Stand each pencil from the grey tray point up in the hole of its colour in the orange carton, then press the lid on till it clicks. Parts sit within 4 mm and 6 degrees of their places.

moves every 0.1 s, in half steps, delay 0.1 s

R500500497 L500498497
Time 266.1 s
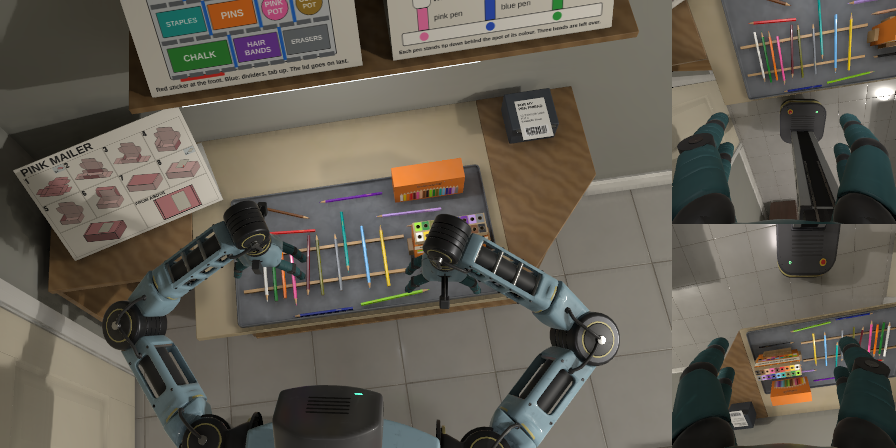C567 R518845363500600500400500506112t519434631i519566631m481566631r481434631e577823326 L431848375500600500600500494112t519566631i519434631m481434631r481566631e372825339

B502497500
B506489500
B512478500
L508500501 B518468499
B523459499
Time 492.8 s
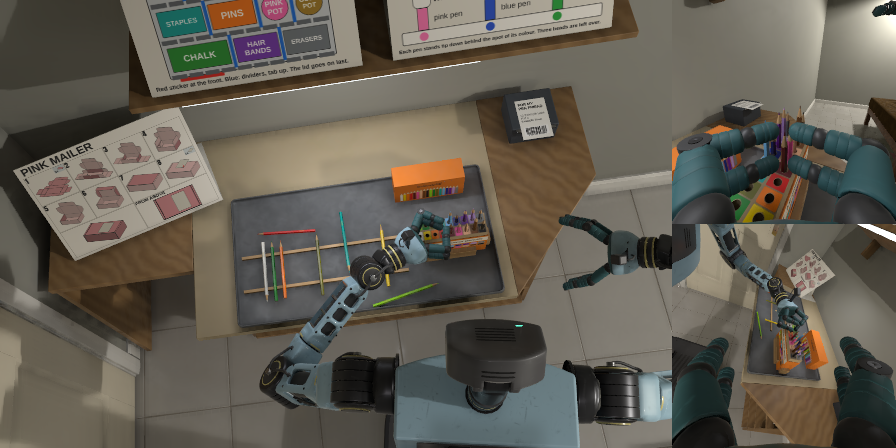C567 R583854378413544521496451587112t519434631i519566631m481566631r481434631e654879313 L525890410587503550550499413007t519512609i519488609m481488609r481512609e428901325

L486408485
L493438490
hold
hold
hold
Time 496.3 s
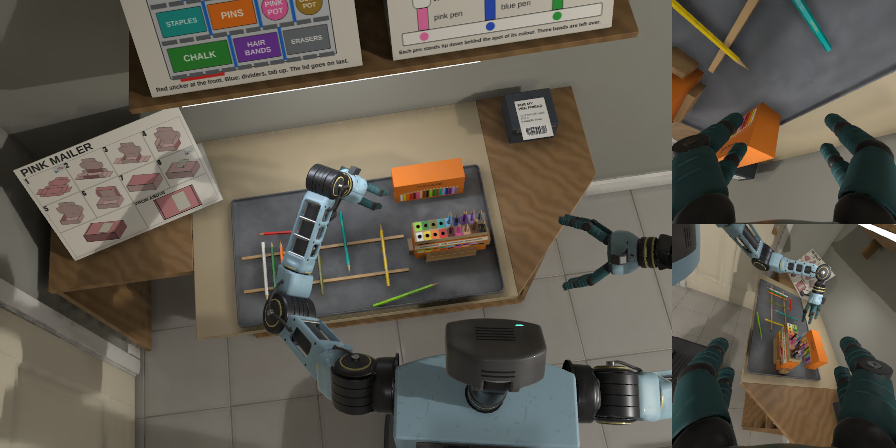C567 R583854378413545521496451587112t519434631i519566631m481566631r481434631e654879313 L476909444531590529414514549084t519550631i519450631m481450631r481550631e437885360

L477552515466420498500
L483550511474438500500
L488546507483458501500
L492532503491478502500
hold
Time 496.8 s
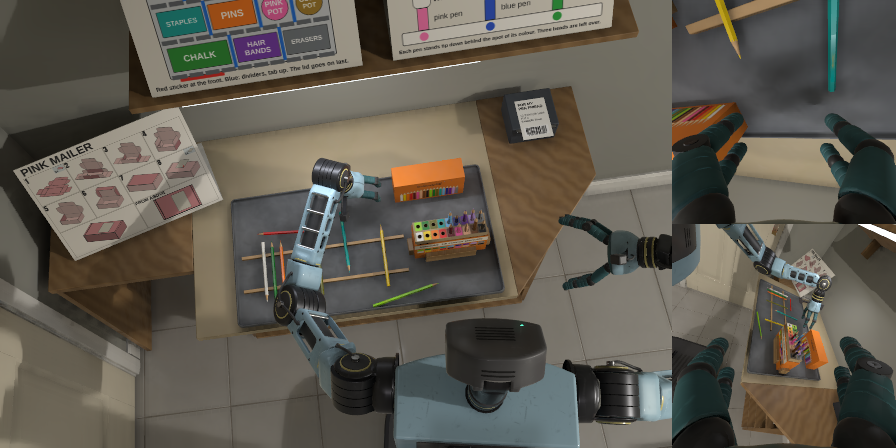C567 R583854378413545521496451587112t519434631i519566631m481566631r481434631e654879313 L472919447521595523402520508084t519550631i519450631m481450631r481550631e441886363

L499506498
hold
hold
hold
L499504496
L498510494
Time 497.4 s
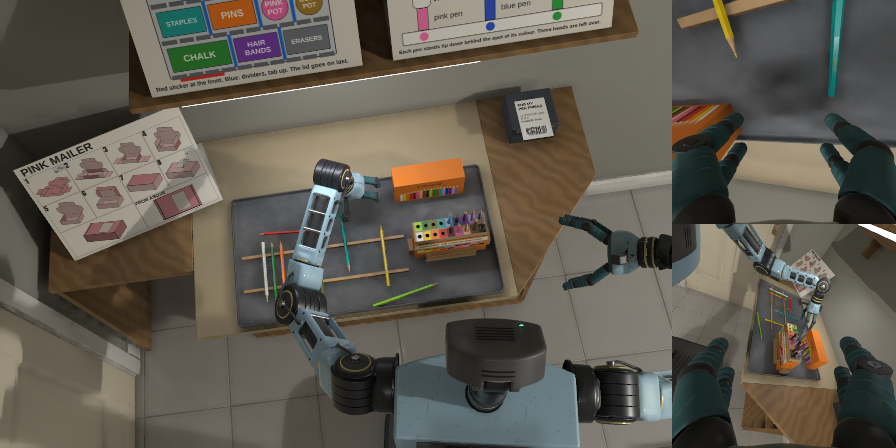C567 R583854378413545521496451587112t519434631i519566631m481566631r481434631e654879313 L472920447520595523402519506084t519550631i519450631m481450631r481550631e441886363

L497516492
L497518492
L496518495
L498516497
L499514498
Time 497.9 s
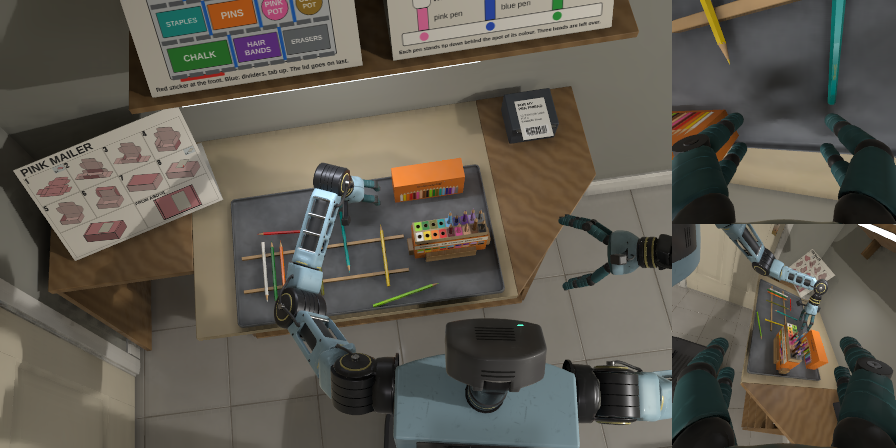C567 R583854378413545521496451587112t519434631i519566631m481566631r481434631e654879313 L471923446520595523402519507084t519550631i519450631m481450631r481550631e441887361

L499512496
L502506483
L501500469e490516480
L503494458
L505492454
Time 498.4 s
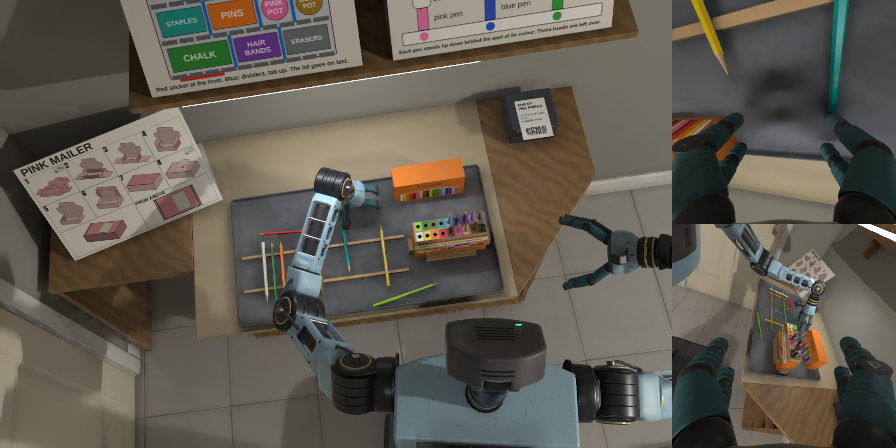C567 R583854378413544521496451587112t519434631i519566631m481566631r481434631e654879313 L472925442520595523402519507084t519550631i519450631m481450631r481550631e439890358

L506494452
L506496455
L504492469
L502486483
L501476492
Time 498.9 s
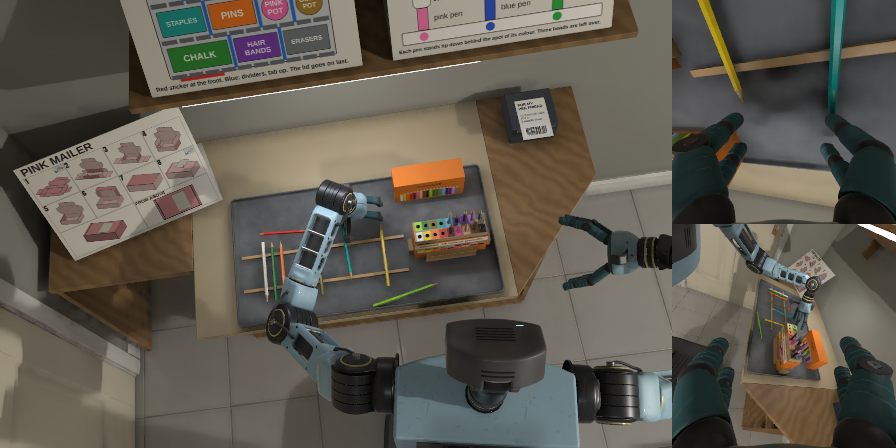C567 R583854378413544521496451587112t519434631i519566631m481566631r481434631e654879313 L473923435520595523402519506084t519550631i519450631m481450631r481550631e436891353

L502468496
L500472497
hold
hold
hold
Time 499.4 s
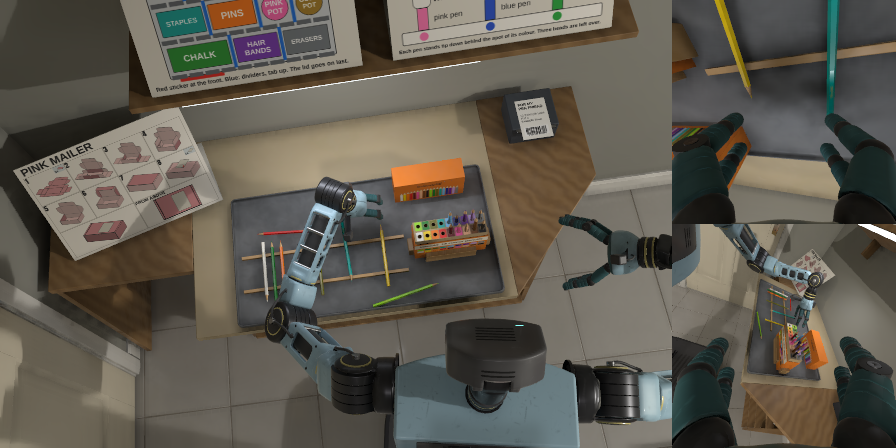C567 R583854378413545521496451587112t519434631i519566631m481566631r481434631e654879313 L473919435520595523402519507084t519550631i519450631m481450631r481550631e435890354

hold
L495482484t500491496i500510492m500511493r500489492
L487468467498498501500t500488489i500513489m500513489r500486488
L480468437491494505500t500484485i500518484m500518484r500481483
L476482413483488508500t500485484i500515485m500515485r500485485e459488466
L476500390477484513500t500488488i500511488m500511488r500489489e441472457
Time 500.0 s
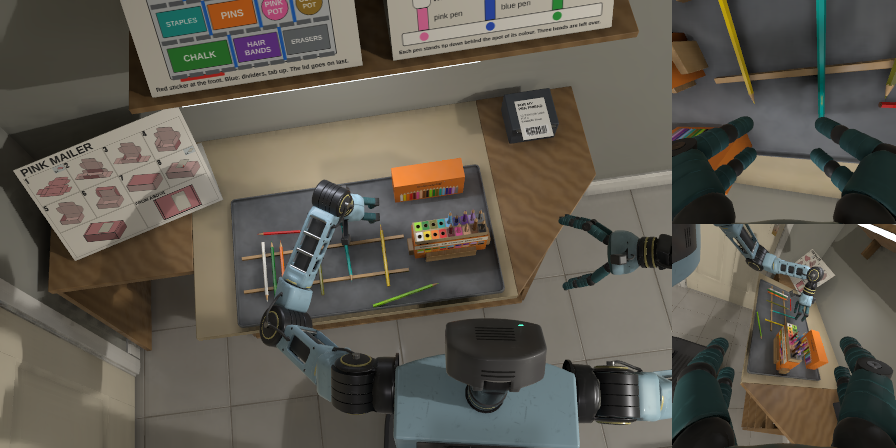C567 R583854378413544521496451587112t519434631i519566631m481566631r481434631e654879313 L471915429518596521402518504053t519535619i519466619m481466619r481533618e433890352

L476518377472482516500t500490492i500509492m500509492r500491493e438464452
L479532380470482520500t500491497i500509496m500508496r500491497e445464459
L482540395472484519500t500489499i500510498m500510498r500490498e458466469
L487546424478488517500t500489500i500512499m500512499r500489499e475480481
L491546452483490513500t500498499i500503498m500504498r500496498e490494490
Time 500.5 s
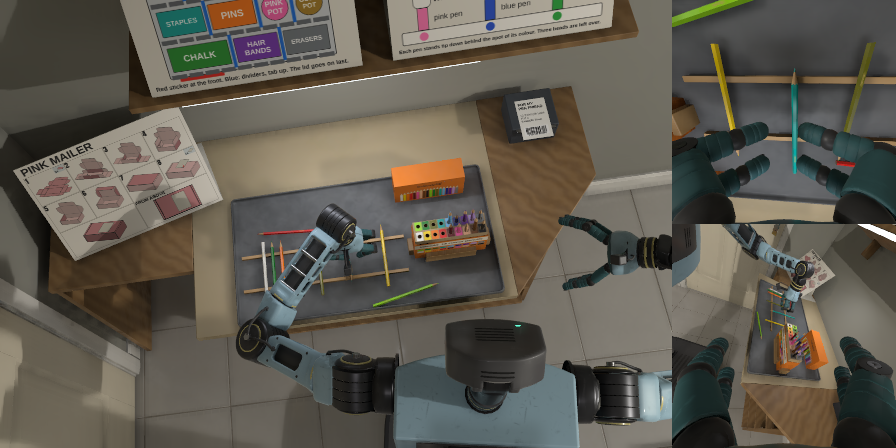C567 R583854378413544521496451587112t519434631i519566631m481566631r481434631e654879313 L467921405504600505401504489017t519516609i519482609m481482609r481517609e420883342

L495534474t500496500i500504500m500504500r500496500
Lt500498499i500502499m500502499r500498499
Lt500494498i500507497m500507497r500494497
Lt500499500i500501500m500501500r500499500
L499500498t500497499i500504498m500505498r500495498
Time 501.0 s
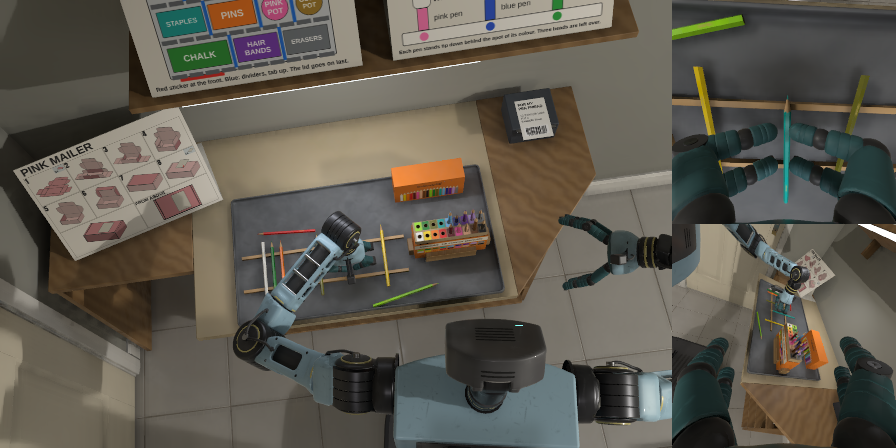C567 R583854378413545521496451587112t519434631i519566631m481566631r481434631e654879313 L466925402500600500401500486006t519510608i519489607m481489607r481511607e420883342

Lt500501501i500500502m500500502r500501502
Lt500501501
L499502498
L498514497m500499501r500501501
L495526494
L494532495
L495530496
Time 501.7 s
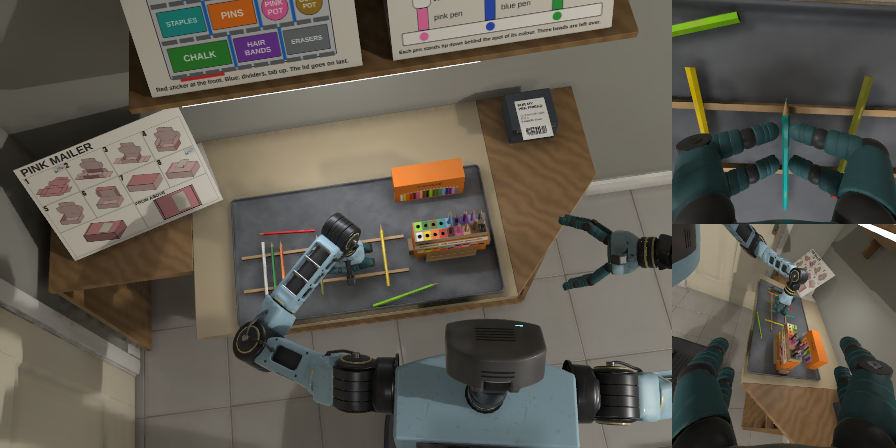C567 R583854378413545521496451587112t519434631i519566631m481566631r481434631e654879313 L465929401500600500401500486007t519512609i519488609m481488609r481512609e420883340

L499524498
L502518499
hold
L499506498
L499502498
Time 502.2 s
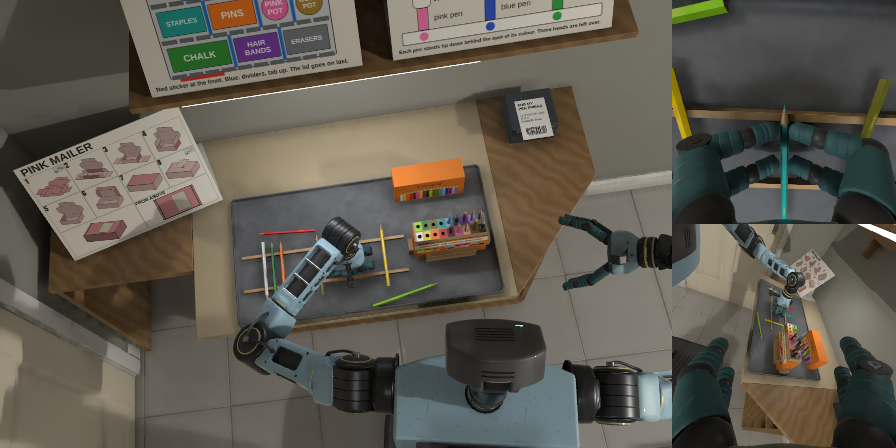C567 R583854378413545521496451587112t519434631i519566631m481566631r481434631e654879313 L465932401500600500401500486007t519512609i519488609m481488609r481512609e420884340

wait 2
Lt500496500i500505500m500505500r500495500
hold
Lt500496500i500505500m500505500r500495500
Lt500500499i500501499m500501499r500499499
Lt500499499i500503497m500504497r500496497
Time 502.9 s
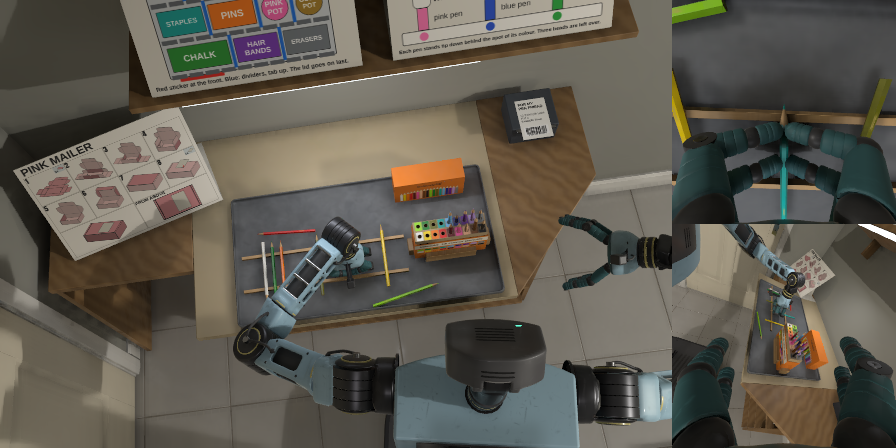C567 R583854378413545521496451587112t519434631i519566631m481566631r481434631e654879313 L465932401500600500401500486001t519509609i519491610m481491610r481509610e420884340

Lt500498498
Lt500498499m500503497r500497497
Lr500498498
L500498497m500502499
Li500501500
L500496497
L499492498
L499480498i500502499
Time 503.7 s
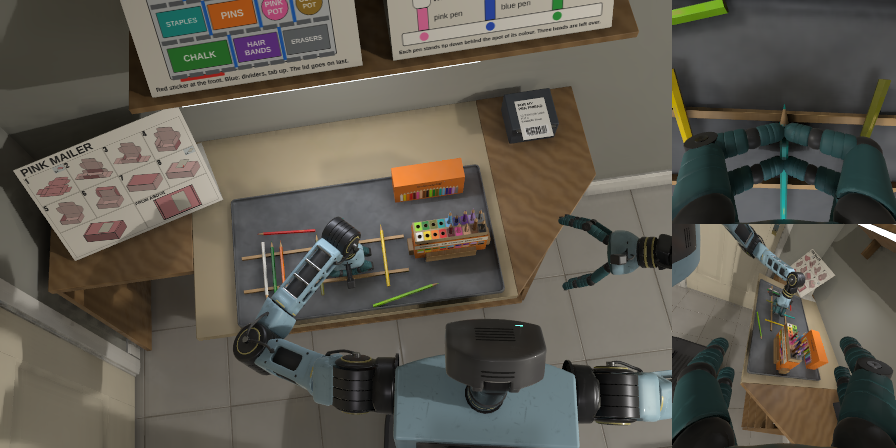C567 R583854378413545521496451587112t519434631i519566631m481566631r481434631e654879313 L465932401500600500401500486000t519508608i519493608m481493608r481508608e420884340

L499466498t500499499r500497499
L499464498i500503498m500503498r500497498
Lt500498499i500504498r500496498
L499488498t500497498i500504497m500504497r500496497
Li500505497m500505497r500495497
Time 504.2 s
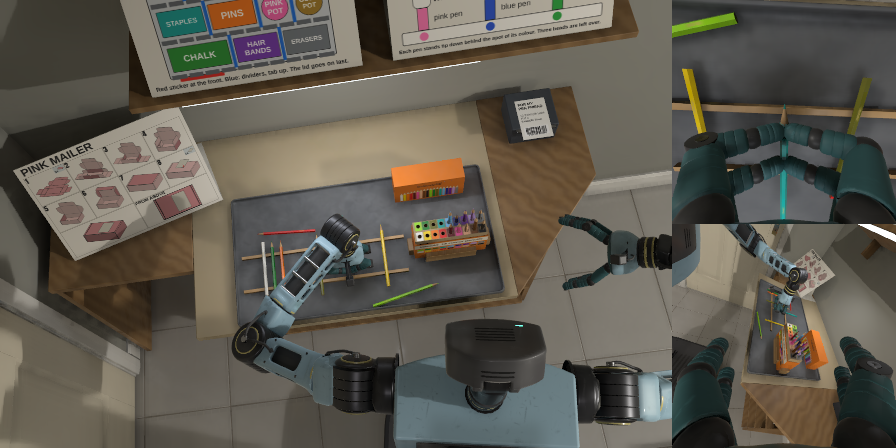C567 R583854378413545521496451587112t519434631i519566631m481566631r481434631e654879313 L465927401500600500401500487000t519508608i519493608m481493608r481507608e419883341

Lt500497497i500505496m500505496r500495496
Lt500496497i500506496m500506496r500494496
L500500497i500506495m500506495r500493495
L500512497t500496497i500507495m500507495
L500526497t500495496i500508494m500508494r500492494
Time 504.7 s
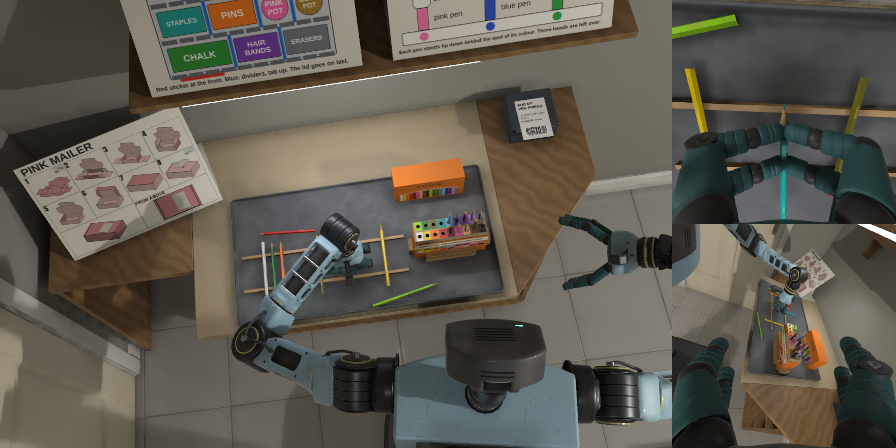C567 R583854378413545521496451587112t519434631i519566631m481566631r481434631e654879313 L465927401500600500401500486000t519507607i519493608m481493608r481507608e419883340

L499532498
L499528498
L499518498
hold
hold
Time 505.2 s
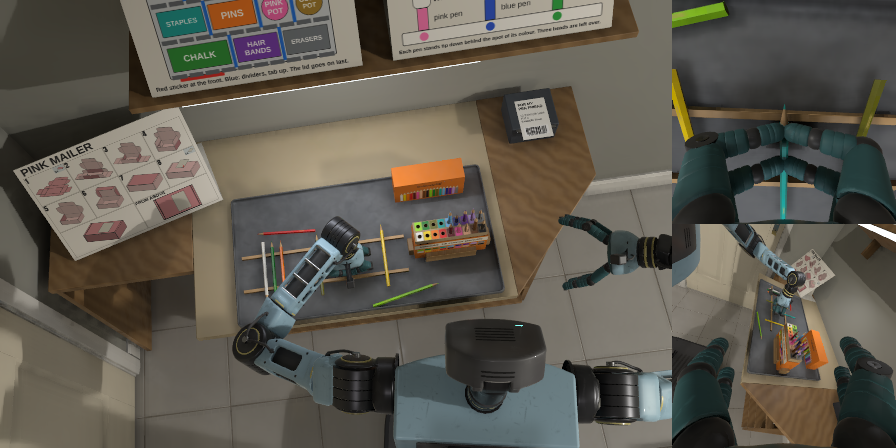C567 R583854378413545521496451587112t519434631i519566631m481566631r481434631e654879313 L465932401500600500401500486000t519507607i519493608m481493608r481507608e420884340

L500500497
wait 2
Lt500498498i500504497m500504497r500496497
Lt500499500i500499500m500499500r500501500
Lt500502500i500498500m500498500r500502500
Lt500503500i500497500m500497500r500503500
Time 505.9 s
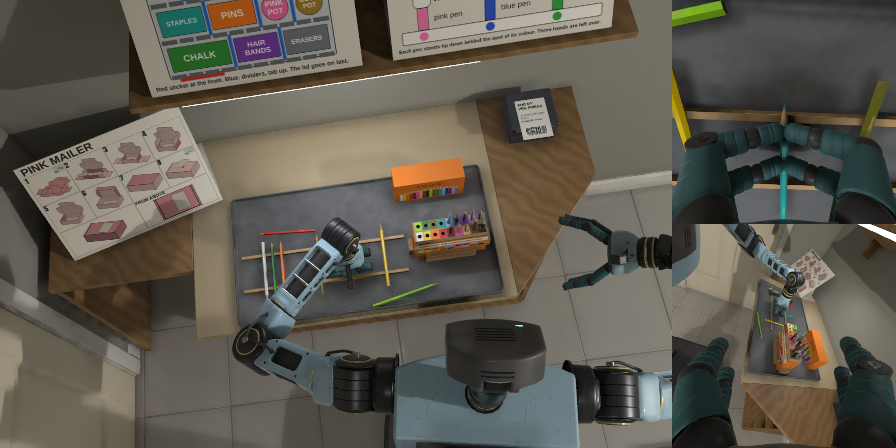C567 R583854378413545521496451587112t519434631i519566631m481566631r481434631e654879313 L465932401500600500401500486000t519508608i519492608m481492608r481508608e420884340

hold
hold
L500496500t500501501i500498501m500498501r500502501
L500488500t500501501
L498478501t500501501i500498501m500498501
L499464498t500501501
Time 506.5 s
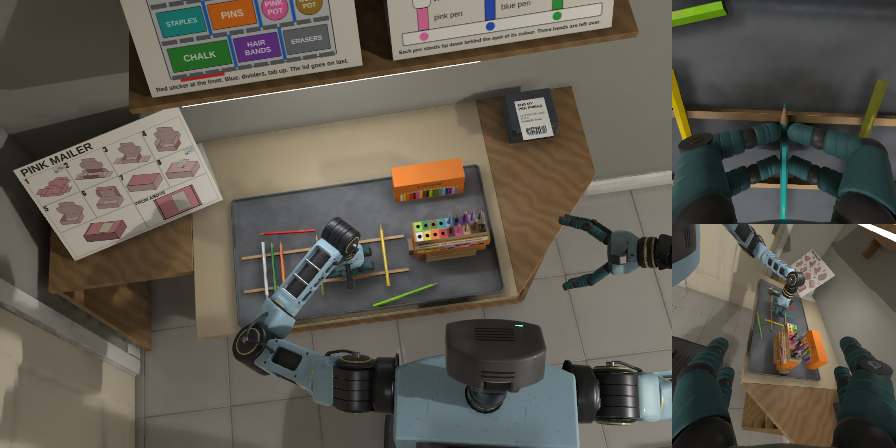C567 R583854378413545521496451587112t519434631i519566631m481566631r481434631e654879313 L465931401500600500401500486006t519511608i519489608m481489609r481511608e420884340

L498462497
hold
L499486498
hold
hold
